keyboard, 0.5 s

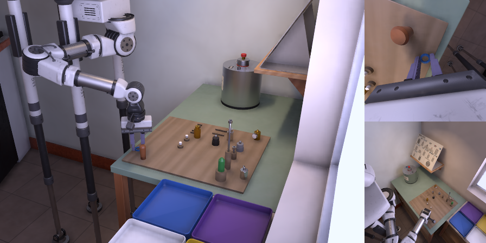R -169 720 1197, 0 100 0, -99 0 -10, 24. Base. Camera 741, 0 46 89, 100 0 0

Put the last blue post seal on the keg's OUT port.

> d37 r39 w33 x12
